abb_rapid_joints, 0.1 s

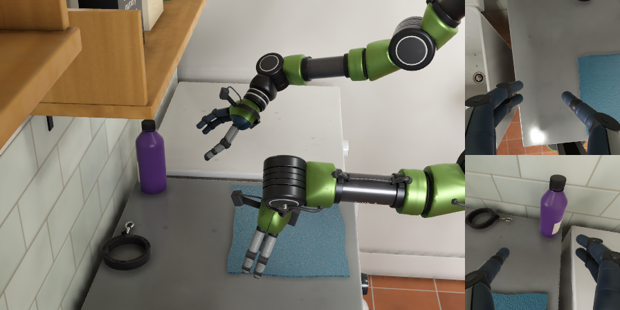R joints 13 31 47 59 -67 22, 780 -249 149, 78 12 -62, 23 -97 11, 105, tips 0 -62 146, 12 60 147, -12 60 147. L joints 7 17 79 42 -94 70, 619 201 144, 27 -3 -96, -19 -98 -2, 60, tips 0 39 145, 12 -38 146, -12 -38 146. Torso joints 816. Camera 545 1277 970, 10 -87 -49, -99 -11 -1
T_ROB_R: MoveAbsJ [12.7,31.2,46.5,59.0,-67.2,21.7], vmax, fine, tool0;
T_ROB_R: g_MoveTo 104.9;
T_ROB_R: Set_thumb [0.0,-61.8,145.6];
T_ROB_R: Set_index [11.5,60.2,146.5];
T_ROB_R: Set_middle [-11.5,60.2,146.5];
T_ROB_L: MoveAbsJ [6.7,17.3,79.2,41.7,-94.2,70.4], vmax, fine, tool0;
T_ROB_L: g_MoveTo 60.2;
T_ROB_L: Set_thumb [0.0,39.1,145.4];
T_ROB_L: Set_index [11.5,-38.1,146.4];
T_ROB_L: Set_middle [-11.5,-38.1,146.4];
Set_torso [816.0];

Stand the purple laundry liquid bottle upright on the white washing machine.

T_ROB_R: MoveAbsJ [11.8,31.5,42.9,69.3,-56.9,17.6], vmax, fine, tool0;
T_ROB_R: g_MoveTo 105.0;
T_ROB_R: Set_thumb [0.0,-62.0,145.5];
T_ROB_R: Set_index [11.5,60.1,146.5];
T_ROB_R: Set_middle [-11.5,60.1,146.5];
T_ROB_L: MoveAbsJ [8.1,11.6,85.4,43.8,-87.1,77.3], vmax, fine, tool0;
T_ROB_L: g_MoveTo 60.8;
T_ROB_L: Set_thumb [0.0,38.5,145.5];
T_ROB_L: Set_index [11.5,-38.5,146.4];
T_ROB_L: Set_middle [-11.5,-38.5,146.4];
